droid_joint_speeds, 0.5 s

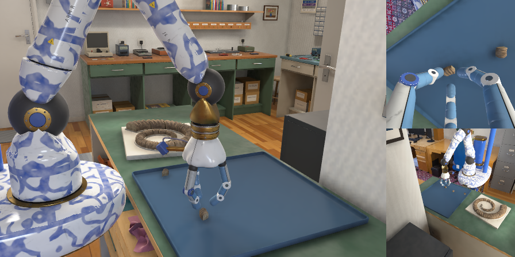R joints 5 17 -19 132 13 32 -63, 380 -106 49, 0 0 -100, 88 48 0, 29, tips 0 -23 147, 19 11 147, -19 11 147. Torso joints 530. Base. Camera 78 -716 441, 39 86 -32, 91 -41 2

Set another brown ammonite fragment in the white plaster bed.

[0.01, 0.01, 0.01, -0.01, 0.01, 0.00, -0.01, 0.80, 0.000, 0.000, 0.000, 0.000, 0.000, 0.000, 0.000, 0.000, 0.000, 0.000, 0.000, 0.000, 0.000]
